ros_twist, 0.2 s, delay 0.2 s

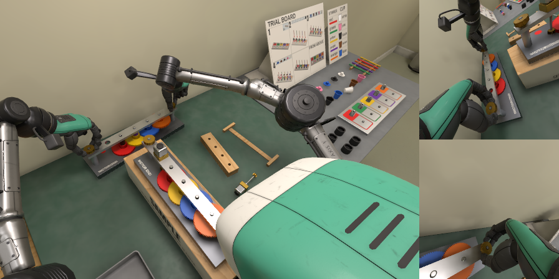R 735 -126 92, 0 0 -100, 75 -66 0, 20, tips 14 28 124, 24 63 125, 6 63 125, -9 41 57, -21 40 52. L 704 164 92, 0 0 -100, -32 95 0, 19, tips 16 -29 124, 24 -64 126, 6 -64 125, -10 -41 58, -21 -40 52. Base. Camera 202 189 621, 48 -46 -75, -62 -78 8

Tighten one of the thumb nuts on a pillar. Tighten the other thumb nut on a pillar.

right_twist: {linear: {x: 0.000, y: 0.000, z: 0.000}, angular: {x: 0.00, y: 0.00, z: 0.00}}
right_gripper: {position: 0.005}
right_thumb: {thumb_x: 0.000, thumb_y: 0.000, thumb_z: 0.000}
right_index: {index_x: 0.000, index_y: 0.000, index_z: 0.000}
right_middle: {middle_x: 0.000, middle_y: 0.000, middle_z: 0.000}
right_ring: {ring_x: 0.000, ring_y: 0.005, ring_z: -0.004}
right_little: {little_x: -0.002, little_y: 0.005, little_z: -0.004}
left_twist: {linear: {x: 0.000, y: 0.000, z: 0.000}, angular: {x: 0.00, y: 0.00, z: 0.00}}
left_gripper: {position: 0.005}
left_thumb: {thumb_x: -0.004, thumb_y: 0.013, thumb_z: 0.005}
left_index: {index_x: 0.002, index_y: -0.006, index_z: 0.003}
left_middle: {middle_x: 0.000, middle_y: 0.000, middle_z: 0.000}
left_ring: {ring_x: -0.005, ring_y: -0.005, ring_z: -0.005}
left_little: {little_x: -0.002, little_y: -0.006, little_z: -0.006}
cmd_vel: {linear: {x: 0.000, y: 0.000}, angular: {z: 0.00}}
